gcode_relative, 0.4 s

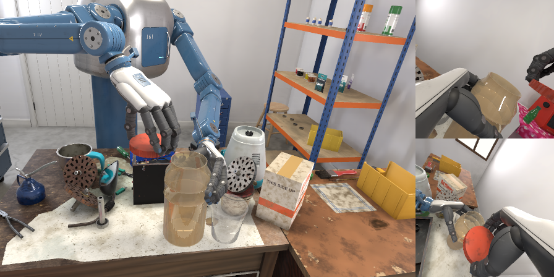R 689 -577 1091, 0 0 -100, 99 16 0, 104, tips 22 5 177, 30 131 178, 5 130 178, -18 127 173, -39 129 154. L 781 -504 948, -4 -94 -35, -99 10 -13, 133, tips 21 12 176, 30 -146 177, 5 -138 178, -18 -134 172, -39 -135 152. Camera 1169 -1088 1436, -46 78 -43, 83 54 10

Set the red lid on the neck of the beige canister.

T1 G91 G1 X67.4 Y51.0 Z0.7 A0.0 B0.1 C14.0 S88.6
T2 G91 G1 X0.4 Y-0.1 Z-0.2 A0.0 B0.0 C0.0 S118.4
